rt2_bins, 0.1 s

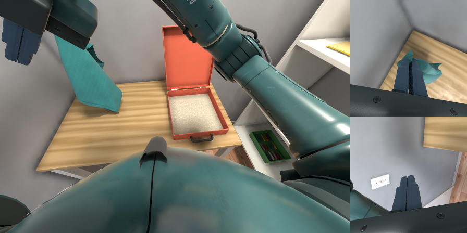R 310 194 452, 1 76 -64, 23 -63 -74, 0. L 626 303 513, 37 48 -80, 31 -87 -39, 4. Base. Camera 103 -10 533, 60 -8 -80, -13 -99 0

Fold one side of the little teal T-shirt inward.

0 128 128 128 128 128 128 244 128 128 128 128 128 128 255 128 128 128
